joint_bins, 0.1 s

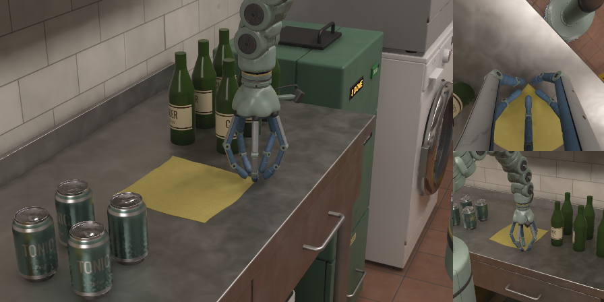R joints 6 22 -3 18 4 14 -81, 554 -29 17, 0 0 -100, 23 97 0, 32, tips 0 -22 191, 21 -7 191, 13 18 191, -13 18 191, -21 -7 191. Torso joints 294. Camera -25 1277 711, 40 -82 -41, -90 -44 0

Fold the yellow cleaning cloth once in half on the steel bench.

128 128 128 128 128 128 128 45 128 128 128 128 128 128 128 128 128 128 128 128 128 128 128 128
